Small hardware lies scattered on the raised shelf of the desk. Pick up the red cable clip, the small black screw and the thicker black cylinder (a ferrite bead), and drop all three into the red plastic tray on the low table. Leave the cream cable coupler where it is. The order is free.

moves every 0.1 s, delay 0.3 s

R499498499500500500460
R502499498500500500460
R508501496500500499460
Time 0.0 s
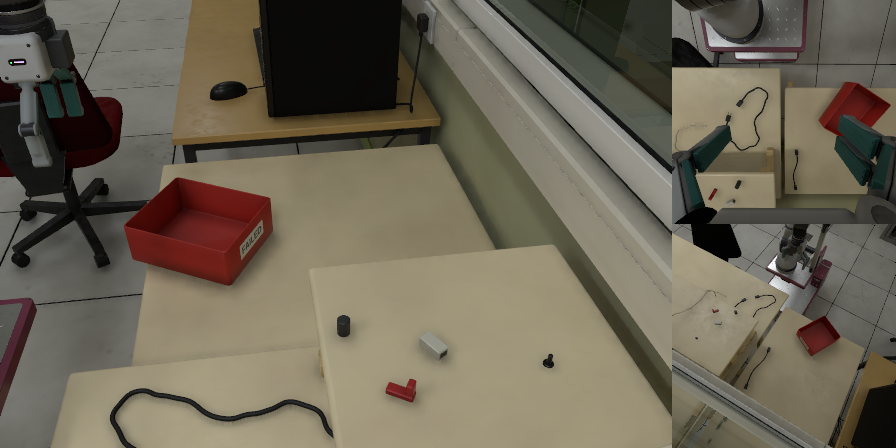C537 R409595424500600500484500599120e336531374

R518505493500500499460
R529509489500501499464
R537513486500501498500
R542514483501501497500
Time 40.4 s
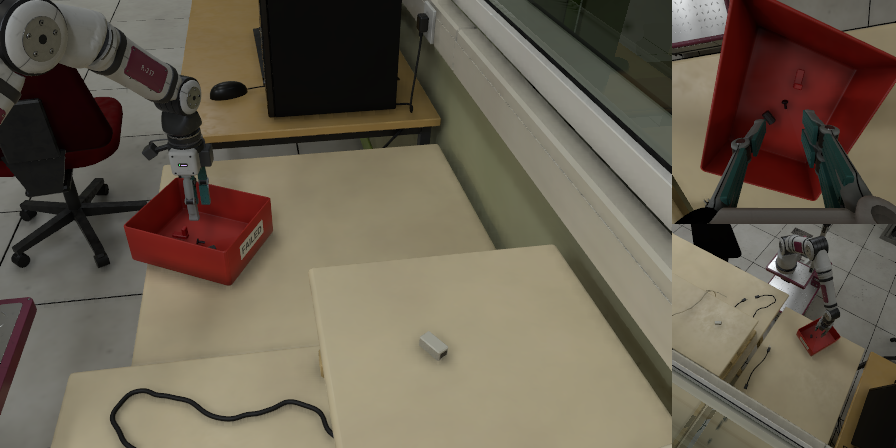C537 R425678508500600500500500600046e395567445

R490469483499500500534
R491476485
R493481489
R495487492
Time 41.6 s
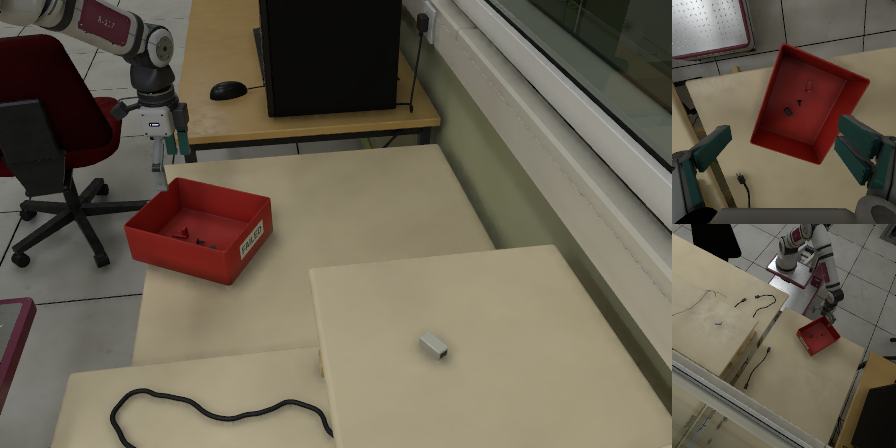C537 R419654498500600500500500600120e386550429

hold
hold
hold
hold
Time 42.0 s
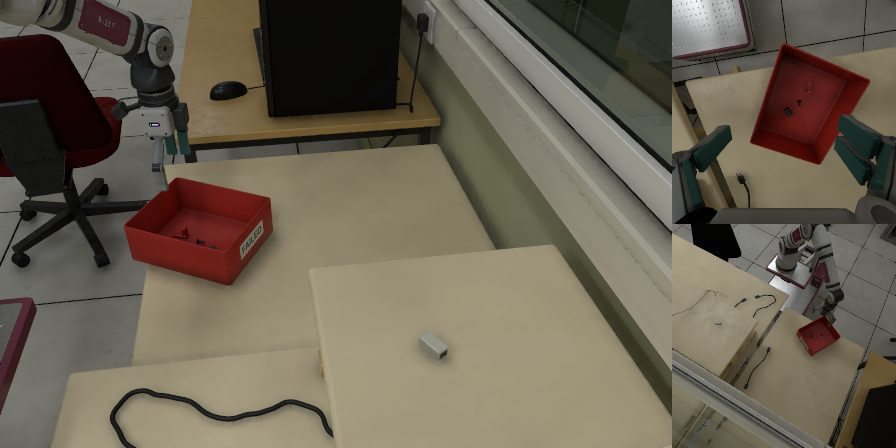C537 R419654498500600499500501600120e386550429

hold
hold
hold
hold
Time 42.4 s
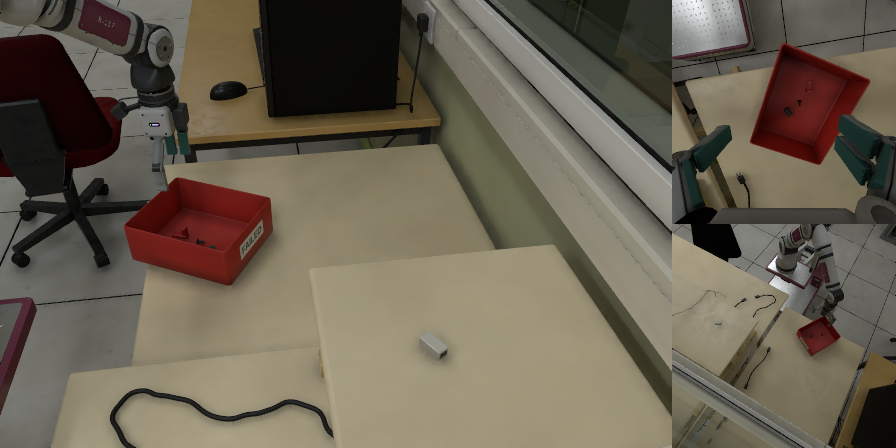C537 R419654498500600499500501600120e386550429

hold
hold
hold
hold
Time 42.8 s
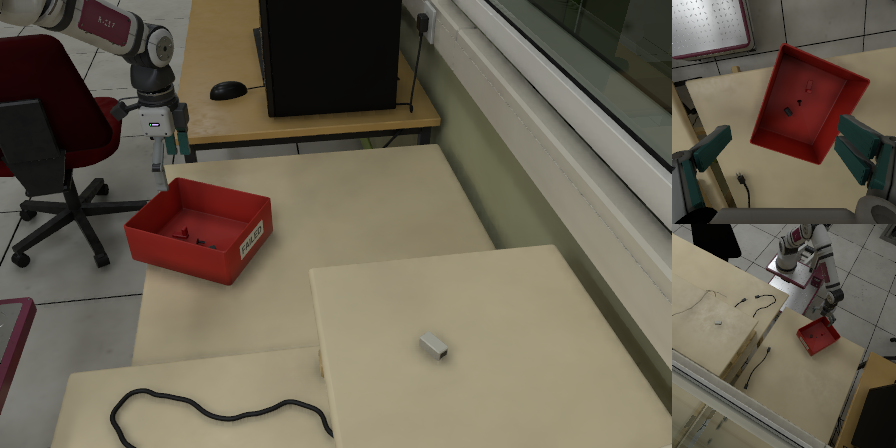C537 R419654498500600499500501600120e386550429

done
